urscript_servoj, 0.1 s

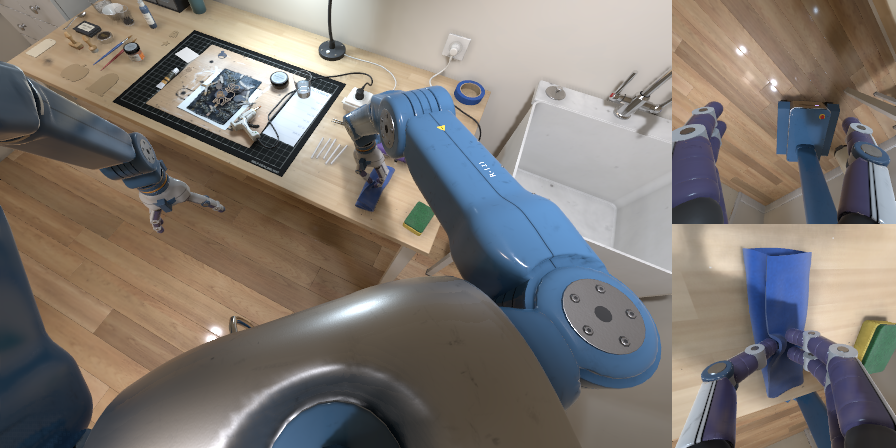R joints 86 3 45 -16 -54 143, 588 -305 799, -22 -22 -95, -67 -68 31, 10, tips 0 -16 145, 12 10 146, -12 11 146. L joints 124 0 97 0 -26 90, 546 225 950, 0 0 -100, 0 -100 0, 126, tips 0 75 145, 12 -74 147, -12 -74 147. Torso joints 845. Camera 139 -19 1584, 39 -14 -91, -31 -95 1
servoj([1.4953, 0.0521, 0.7773, -0.2800, -0.9361, 2.4930]) # right
rq_move(236) # right
set_thumb([0.000, -0.016, 0.145]) # right
set_index([0.012, 0.010, 0.146]) # right
set_middle([-0.012, 0.011, 0.146]) # right
servoj([2.1706, 0.0002, 1.7012, 0.0024, -0.4520, 1.5682]) # left
rq_move(0) # left
set_thumb([0.000, 0.075, 0.145]) # left
set_index([0.012, -0.074, 0.147]) # left
set_middle([-0.012, -0.074, 0.147]) # left
set_torso([0.845])

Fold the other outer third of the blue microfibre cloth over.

servoj([1.4948, 0.0470, 0.7694, -0.2775, -0.9381, 2.4952]) # right
rq_move(192) # right
set_thumb([0.000, -0.025, 0.145]) # right
set_index([0.012, 0.023, 0.147]) # right
set_middle([-0.012, 0.023, 0.146]) # right
